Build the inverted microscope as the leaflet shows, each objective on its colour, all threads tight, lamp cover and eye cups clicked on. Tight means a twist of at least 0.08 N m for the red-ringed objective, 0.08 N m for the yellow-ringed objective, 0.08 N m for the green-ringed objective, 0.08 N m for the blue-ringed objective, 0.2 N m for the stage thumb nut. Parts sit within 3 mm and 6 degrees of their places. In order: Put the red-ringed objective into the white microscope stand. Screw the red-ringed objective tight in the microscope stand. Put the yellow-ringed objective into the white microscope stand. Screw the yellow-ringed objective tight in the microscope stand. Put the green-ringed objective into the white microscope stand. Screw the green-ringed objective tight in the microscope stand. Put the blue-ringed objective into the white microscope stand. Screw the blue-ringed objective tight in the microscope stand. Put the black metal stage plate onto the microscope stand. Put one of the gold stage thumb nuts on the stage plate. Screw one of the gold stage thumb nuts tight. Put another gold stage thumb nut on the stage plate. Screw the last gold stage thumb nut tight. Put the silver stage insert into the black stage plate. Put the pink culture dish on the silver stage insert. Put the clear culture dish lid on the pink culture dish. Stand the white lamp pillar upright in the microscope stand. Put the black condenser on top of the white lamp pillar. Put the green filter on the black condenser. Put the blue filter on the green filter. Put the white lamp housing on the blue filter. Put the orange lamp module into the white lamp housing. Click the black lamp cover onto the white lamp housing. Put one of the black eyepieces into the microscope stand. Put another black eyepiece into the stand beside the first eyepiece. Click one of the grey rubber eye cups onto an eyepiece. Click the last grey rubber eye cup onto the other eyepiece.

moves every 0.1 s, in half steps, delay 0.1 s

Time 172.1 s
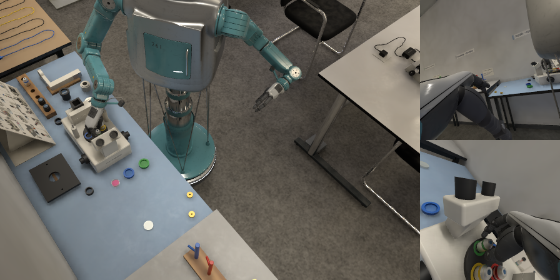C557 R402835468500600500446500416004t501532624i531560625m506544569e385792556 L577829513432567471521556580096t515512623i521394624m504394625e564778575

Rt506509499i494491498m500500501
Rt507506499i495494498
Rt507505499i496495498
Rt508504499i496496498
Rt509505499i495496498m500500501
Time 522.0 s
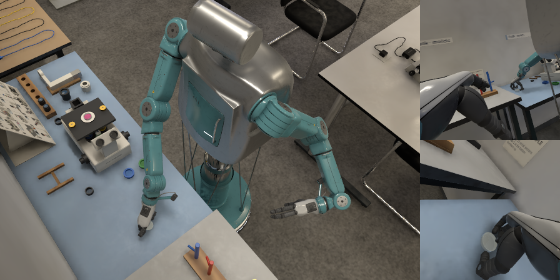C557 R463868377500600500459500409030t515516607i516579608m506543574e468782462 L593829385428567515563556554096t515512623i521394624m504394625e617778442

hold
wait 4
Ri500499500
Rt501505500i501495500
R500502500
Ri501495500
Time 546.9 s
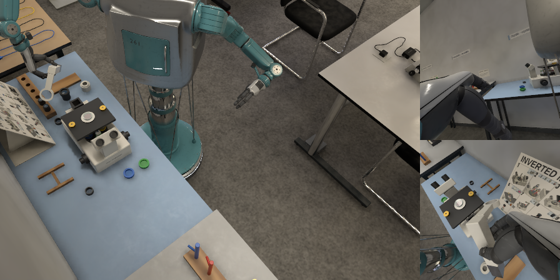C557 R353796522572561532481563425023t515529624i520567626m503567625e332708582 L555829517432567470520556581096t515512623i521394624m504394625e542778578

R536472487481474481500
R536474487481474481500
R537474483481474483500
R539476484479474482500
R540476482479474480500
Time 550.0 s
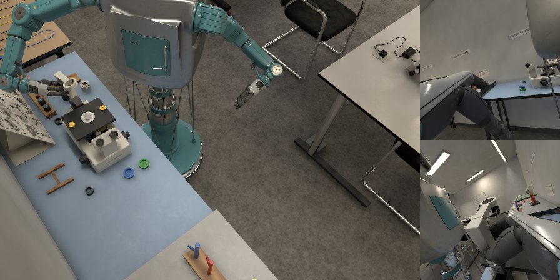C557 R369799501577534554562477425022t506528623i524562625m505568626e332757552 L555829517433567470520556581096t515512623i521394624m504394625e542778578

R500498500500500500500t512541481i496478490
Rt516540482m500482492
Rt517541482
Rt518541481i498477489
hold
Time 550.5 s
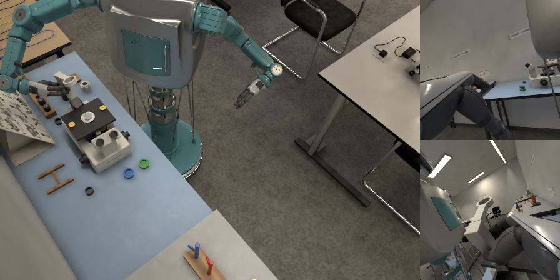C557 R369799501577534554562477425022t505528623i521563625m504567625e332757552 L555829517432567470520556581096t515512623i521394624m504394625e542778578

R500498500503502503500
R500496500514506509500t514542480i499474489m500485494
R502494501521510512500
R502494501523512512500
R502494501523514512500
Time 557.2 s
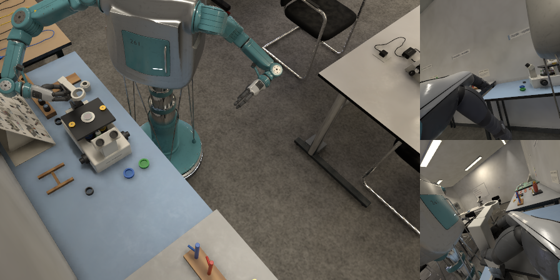C557 R373799496571536561566497425023t512527624i520566625m505566626e331755549 L555829517432567470520556581096t515512623i521394624m504394625e542778578

R499494502521518520500
R500494500513512513500
hold
hold
hold
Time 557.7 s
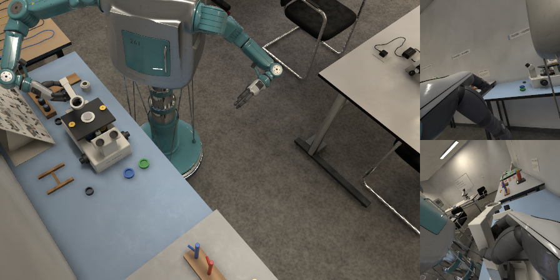C557 R373798497572537558557514419023t514527624i520566625m505565625e330751553 L555829517432567470520556581096t515512623i521394624m504394625e542778578

R501500498492492493500
R501502498487486489500
R501500498491488490500
R501498498
hold
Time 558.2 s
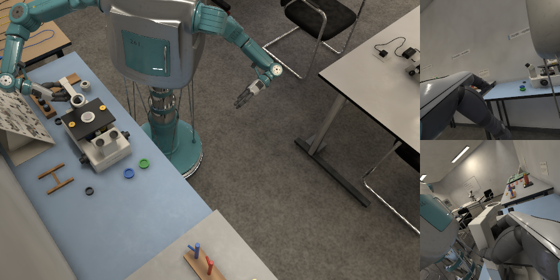C557 R373798496570537561564506423023t514527624i520566625m505565625e331754550 L555829517432567470520556581096t515512623i521394624m504394625e542778578

hold
R500500500
R500502500497502501500
R500506500496502501500t509542480m500487495
R500506500496502501500
R501506498
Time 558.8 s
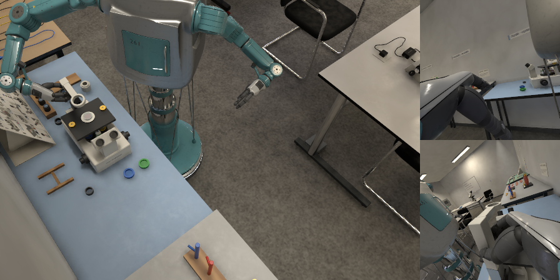C557 R373799496571538560563505422023t515527624i520566625m504565625e331754550 L555829517432567470520556581096t515512623i521394624m504394625e542778578

R499504496
R499502496
R499498496498500499500
R501498498496500501500
R501498504491500501500
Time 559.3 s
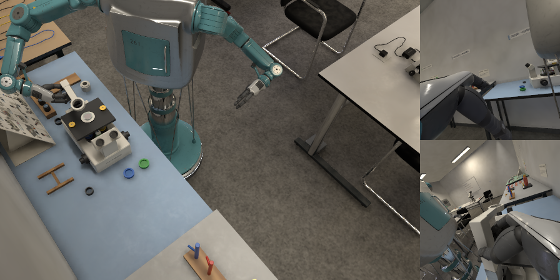C557 R373800495571539559563504422023t517527625i520566625m504564625e331755550 L555829517432567470520556581096t515512623i521394624m504394625e542778578

R501498511489500501500
R500498513487500500500
R501498511487500500500t504543480m500489496
R501498511489500501500
R501498511489500501500
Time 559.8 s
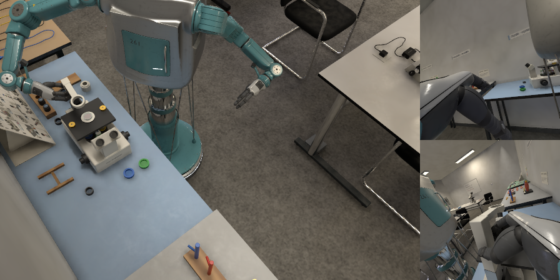C557 R373800498571545554563496422023t517527625i520566625m504564625e330753554 L555829517432567470520556581096t515512623i521394624m504394625e542778578

R501502511491500501500
R501504511494500500500
R499506510494500500500
R499510508
R498514506497500501500
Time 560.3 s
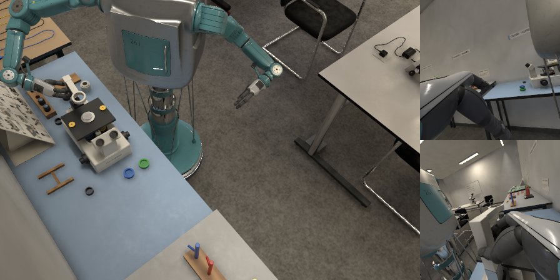C557 R373800500571549551563490423023t517527625i520566625m503564625e329751557 L555830517432567470520556581096t515512623i521394624m504394625e542778578

R498498499500500500500t502542480m501489495
R499498502
hold
hold
hold
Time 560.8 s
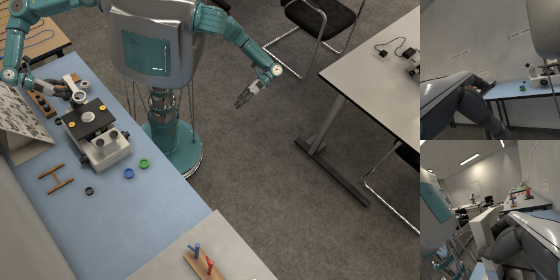C557 R373800500570549551563490423023t517527624i520566626m504565625e329751557 L555829517432567470520556581096t515512623i521394624m504394625e542778578

hold
R508494503497498509500
R516488501494494517500
R521486501494492517500
R519486500495494515500
R511490499496496511500t503541480i500470486m501487494
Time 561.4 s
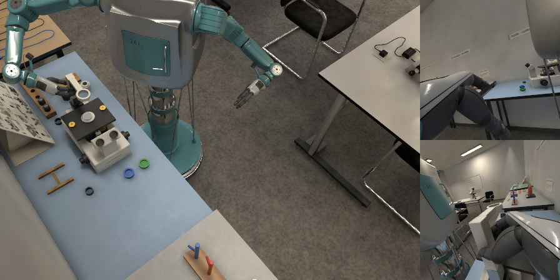C557 R376799501562558552567495426023t515528624i520566626m504565626e328747558 L555829517432567470520556581096t515512623i521394624m504394625e542778578

hold
hold
R499496497504504501500
R499494497507508504500t508541481i499471487m501485494
hold
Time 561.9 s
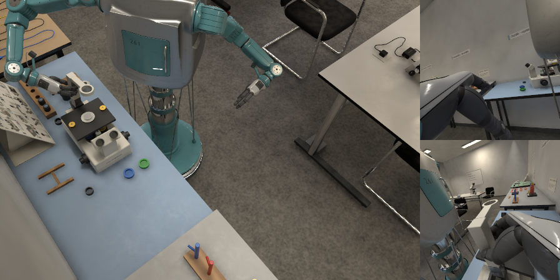C557 R377798500560561552566499425023t510528624i521565625m504567626e328746559 L555829517432567470520556581096t515512623i521394624m504394625e542778578

R500498500
Rt511541481
hold
hold
R500498500505506504500
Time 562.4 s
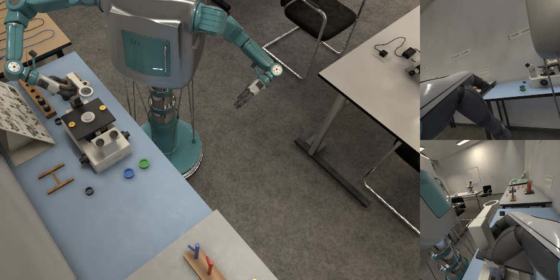C557 R377798500560561552565501424023t512527624i520565625m504566626e328746559 L555829517432567470520556581096t515512623i521394624m504394625e542778578

R502498501509510510500
R502498501511512512500
R503498499509512510500
hold
hold
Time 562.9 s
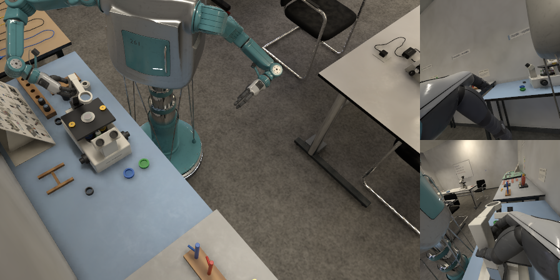C557 R377798500560561552558512419023t514527624i520566625m504566626e327743561 L555829517432567470520556581096t515512623i521394624m504394625e542778578

hold
R500500500496498499500
R499500502493490496500
R499502502491488495500
R500504500
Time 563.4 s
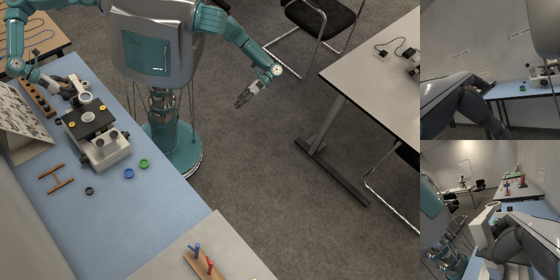C557 R377798501559562552561508421023t514527624i520566625m504565625e327744560 L555829517432567470520556581096t515512623i521394624m504394625e542778578

R502506501
R504504499
R504502499501500498500
R504500499t509542480m500487494
R500500500500500494500
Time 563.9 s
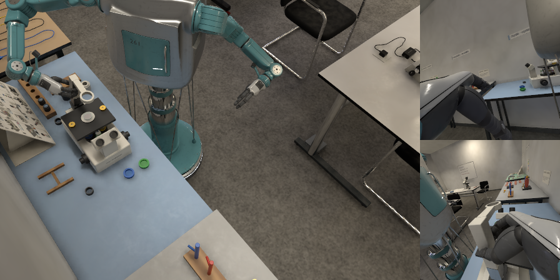C557 R378800501559562552562506422023t514527624i520566625m504565625e328745560 L555829517432567470520556581096t515512623i521394624m504394625e542778578

R494500500499500491500
R487500500498500489500
R487500500498500489500
R489500501499500489500
R489500502500500487500
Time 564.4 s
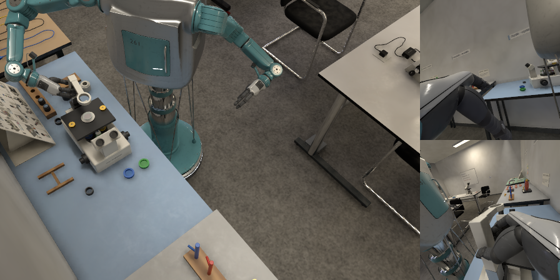C557 R376800501563558551563501422023t517527624i519566625m504564625e328747559 L555829517432567470520556581096t515512623i521394624m504394625e542778578

R489500502499500489500t504542480m501489496
R489502501499500491500
R491504501500498494500
R493506502500498494500
R494510500
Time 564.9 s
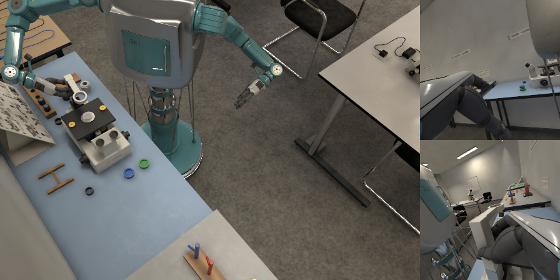C557 R374800501568552552563495422023t517527624i519566625m504564625e329750558 L555829517432567470520556581096t515512623i521394624m504394625e542778578

R496514501
R497516501
R499498502500500500500t501542480
hold
hold
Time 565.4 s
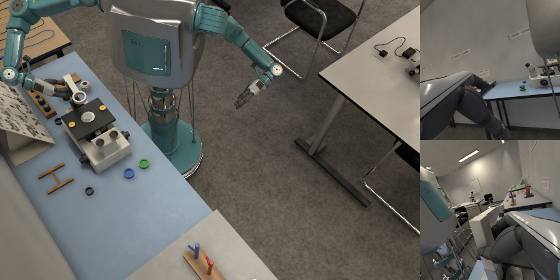C557 R373800501569550552563493423023t517527624i519566625m504564625e329751557 L555830517432567470520556581096t515512623i521394624m504394625e542778578

hold
hold
Rt501541481
R500496506492498499500
R501492515478496497500
R502490520466494495500
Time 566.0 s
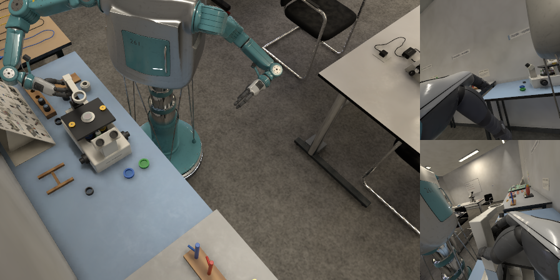C557 R373800502569553550564490424023t517527624i519566625m504564625e329749559 L555829517432567470520556581096t515512623i521394624m504394625e542778578

R502488520462492493500
R501488515470492494500
R500492506486496497500
hold
R500498500
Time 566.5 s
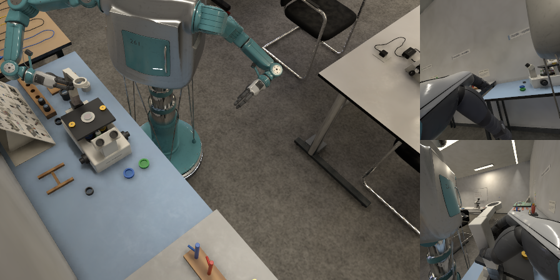C557 R373798505568561541567471431023t514527624i519566625m504565626e328747563 L555829517432567470520556581096t515512623i521394624m504394625e542778578

hold
hold
R500498500507506504500
R502498501513512506500
R502498501511510506500
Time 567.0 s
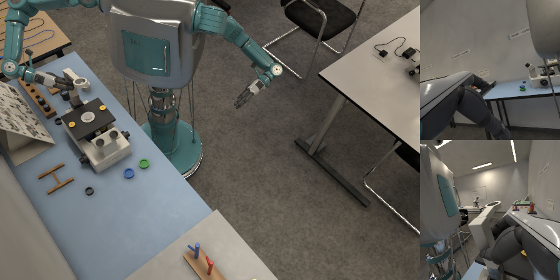C557 R374798505568560541564476427023t513527624i519566625m504566626e328745564 L555829517432567470520556581096t515512623i521394624m504394625e542778578

hold
hold
R498498499500502500500
R496496501501502503500
Rm500487494
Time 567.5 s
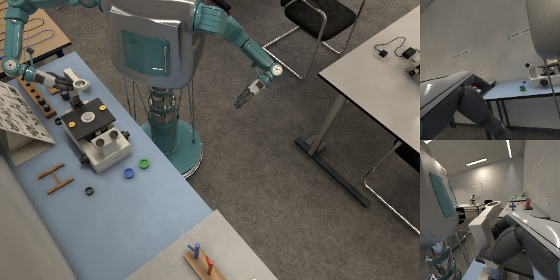C557 R373798505568561541563479425023t513527624i519566625m504566626e328744565 L555829517432567470520556581096t515512623i521394624m504394625e542778578

hold
hold
R502500501
R502502501500502500500
R502504501
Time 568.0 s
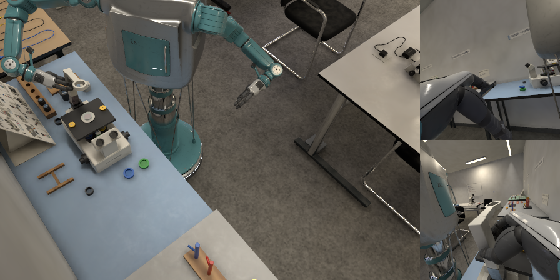C557 R373798505568561540563480425023t513527624i519566625m503566625e328744565 L555829517432567470520556581096t515512623i521394624m504394625e542778578

R502504501
R501504503
R500502506
R499500504503500499500
R501498498507500498500
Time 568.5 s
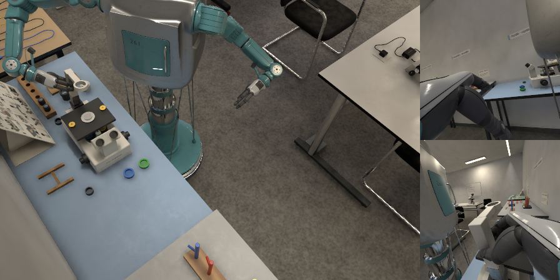C557 R374800506568561541562480424023t513527624i519566625m503566625e328744565 L555829517432567470520556581096t515512623i521394624m504394625e542778578

R500500494509500499500t507541481
R498500489511500499500
R498500487513500500500
R498500487513500500500
R498502489511500499500
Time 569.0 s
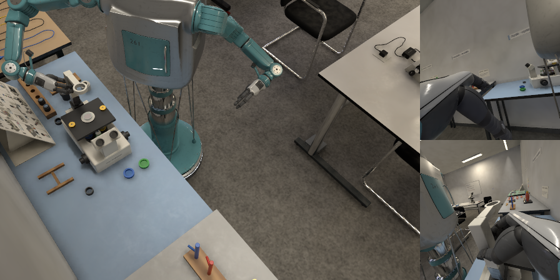C557 R373800503569556547562488423023t512527624i519566625m503566625e328747562 L555829517432567470520556581096t515512623i521394624m504394625e542778578

R499502489511500499500
R499504489509500499500
R499504491506500500500
R498506493504500499500
R499508496
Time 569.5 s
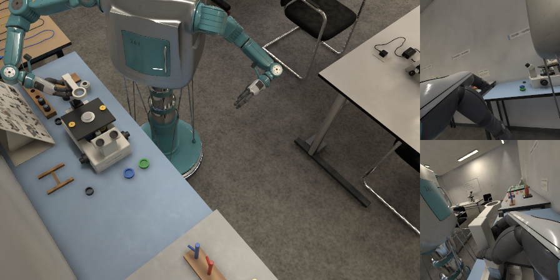C557 R373801501569552550562493422023t513527624i519566625m503566625e329750559 L555829517432567470520556581096t515512623i521394624m504394625e542778578

R499508497502500501500
R501508498
R501510498
R500510500
R500510500
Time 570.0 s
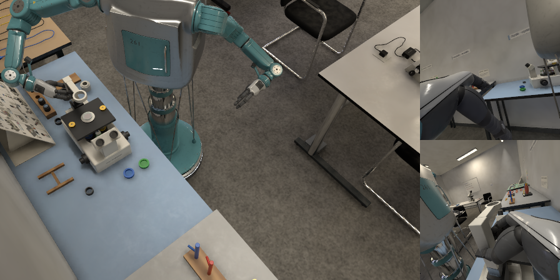C557 R373804501569551551562494422023t513527624i519566625m503566625e330753557 L555829517432567470520556581096t515512623i521394624m504394625e542778578

R500508500t508541481
R500508500
R499510502
R499512502
R500512500
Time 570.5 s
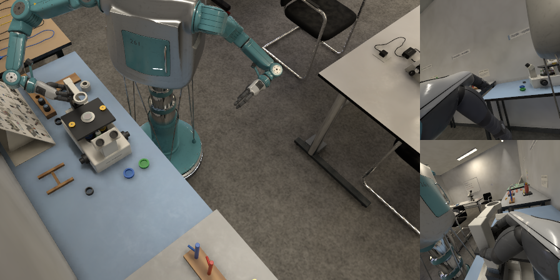C557 R373807501569551551562494422023t513527624i519566625m503566625e330754557 L555829517432567470520556581096t515512623i521394624m504394625e542778578

R500512500
R500510500
R498510499
R498508499
R500506500
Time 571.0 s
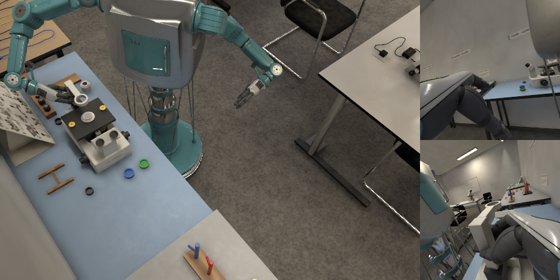C557 R373810501569551551562494422023t513527624i519566625m503566625e331756556 L555829517432567470520556581096t515512623i521394624m504394625e542778578

R500506500
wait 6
R500498500
hold
hold
hold
hold
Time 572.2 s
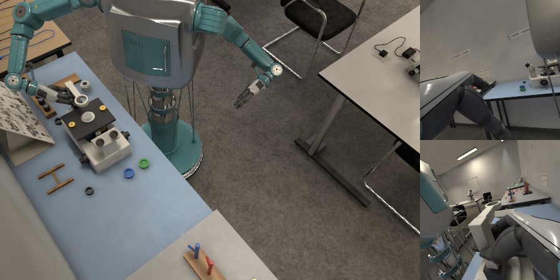C557 R373811501569551551562494422024t514527624i520566625m503566625e332757556 L555829517432567470520556581096t515512623i521394624m504394625e542778578

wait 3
R500500500t505530489i501478492m500491497
Rt501509498i501494498m500497499
Rt500499500i500501500m500501500
Rt500499500i499501500m500501500
Rt500499500i499502500m500502500
Rt500499500i499502500m500502500
Rt501494500i500506500m500506500
Rt501488499i501511500m501511500
Rt501488500i502512500m501511500
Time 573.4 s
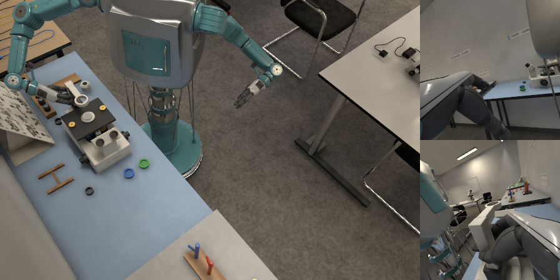C557 R373811501569551551562494422038t514520624i519574625m503573626e332757556 L555829517432567470520556581096t515512623i521394624m504394625e542778578

Rt501493500i502507500
Ri501502500
hold
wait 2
R490494492
R482488485
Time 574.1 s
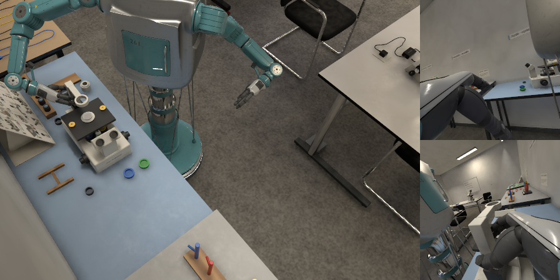C557 R373811501569551551562494422052t515513624i521580625m504581626e332757555 L555829517432567470520556581096t515512623i521394624m504394625e542778578

R477484481
R474482483
R474480476497498501500
R474474466492496504500
R471458454487492508500
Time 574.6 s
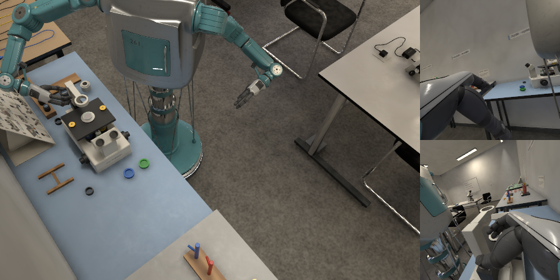C557 R367806495568552551563493423052t515513624i521580625m504581626e332757550 L555829517432567470520556581096t515512623i521394624m504394625e542778578

R466442450483488511500
R457430471480486514500
R449426501477484518500
R444442540475482517500
R445470568475482517500
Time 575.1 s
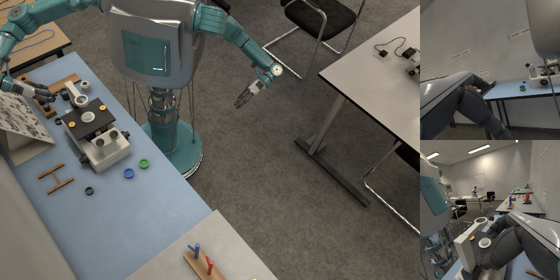C557 R355790489555569547573489432052t515513624i521580625m504581626e329749549 L555829517432567470520556581096t515512623i521394624m504394625e542778578

R453500583475482517500
R462524586475482517500
R472544583475482517500
R480556578475482519500
R487564574475482519500
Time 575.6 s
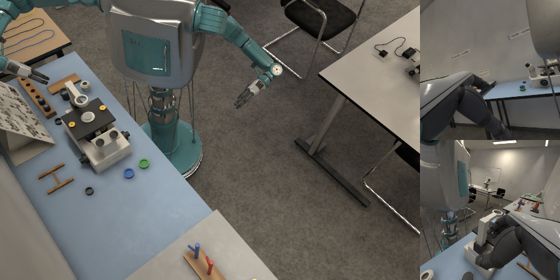C557 R344795510535586536585487448052t515513624i521580625m504581626e326735567 L555829517432567470520556581096t515512623i521394624m504394625e542778578

R491568571473480518500
R494574566473480516500
R498580563475482517500
R501586559475482517500
R503590558475482517500
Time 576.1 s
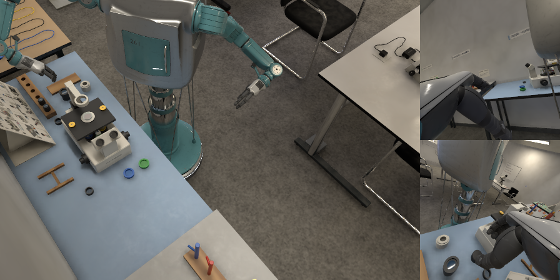C557 R341816527515597519594492466052t515513624i521580625m504581626e327726574 L555829517432567470520556581096t515512623i521394624m504394625e542778578

R505590553477484518500
R507586547480486516500
R507572536483488511500
R505556523489492509500
R505532510494496504500
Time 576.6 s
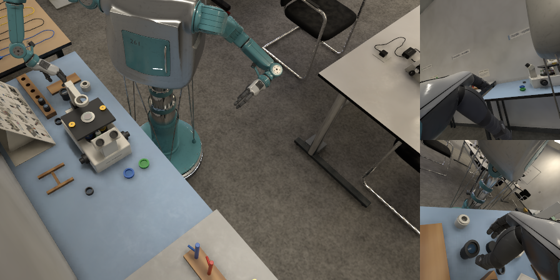C557 R342837539501600502598499479052t515513624i521580625m504581626e327730574 L555829517432567470520556581096t515512623i521394624m504394625e542778578

hold
hold
R500498500
hold
hold
R500500500
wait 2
R507520498t500495500i500505500m500505500
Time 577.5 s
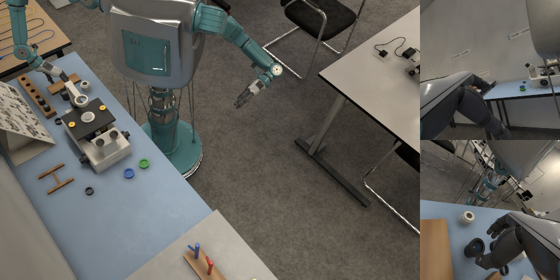C557 R343840540500600500598500480052t515513624i521580625m504581626e327731574 L555829517432567470520556581096t515512623i521394624m504394625e542778578

R514538496t500494500i500507500m500507500
R514542496t500494500
R510538497
R504534499
R502528501
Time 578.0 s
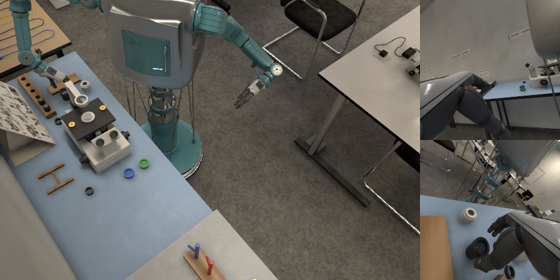C557 R345848539500600500598500480065t515507625i521587625m504587626e328738573 L555829517432567470520556581096t515512623i521394624m504394625e542778578

R500522500
R500518500
R500510500
hold
hold
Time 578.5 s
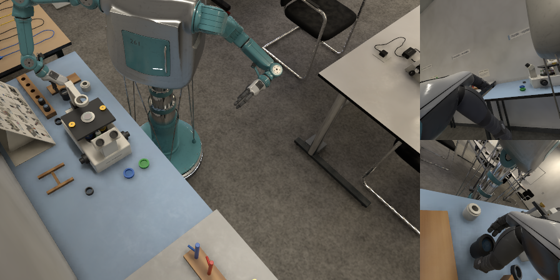C557 R345854539500600500598500480065t515506625i521587625m504587626e328743572 L555829517432567470520556581096t515512623i521394624m504394625e542778578

Rt500503500i500497500m500497500
Rt500505500i500495500m500495500
hold
Rt500504500i500495500m500495500
Rt500504500i500495500m500495500
Rt500504500i500495500m500495500
Rt500504500i500495500m500494500
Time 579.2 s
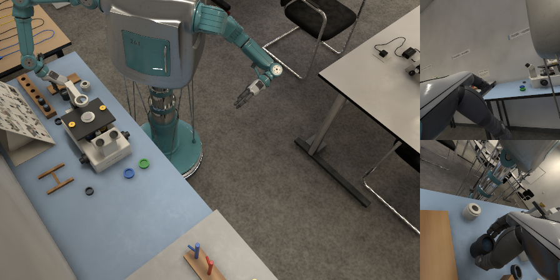C557 R345854539500600500598500480052t515513625i521579625m504580626e328743572 L555829517432567470520556581096t515512623i521394624m504394625e542778578

Rt500504500i500495500m500494500
Rt500504500i500495500m500494500
Rt500499500i500495500m500494500
Rt500502500i500498500m500498500
Rt501510499i500495499m500497499
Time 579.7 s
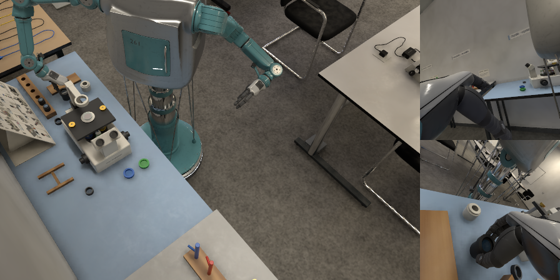C557 R345854539500600500598500480043t515514625i521573626m504573626e328743572 L555829517432567470520556581096t515512623i521394624m504394625e542778578

Rt501519497i500492498m500496498
Rt501521496i500490498m500495498
Rt501521496i500488498m500492498
Ri499487497
R500492500
R500476500
